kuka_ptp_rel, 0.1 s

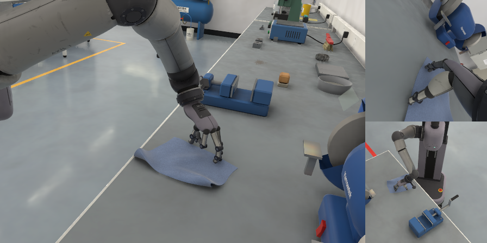R joints 124 22 34 97 94 76 -42, 518 -185 813, 1 1 -100, 21 -98 -1, 80, tips 12 -7 104, 20 85 105, 6 86 105, -8 34 55. Torso joints 657. Camera 161 -702 1197, 44 78 -45, 89 -45 8

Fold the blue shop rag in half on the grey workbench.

PTP_REL {A1 -1.03, A2 -0.58, A3 0.26, A4 -2.70, A5 3.04, A6 2.21, A7 2.85}
GRIP(80.0)
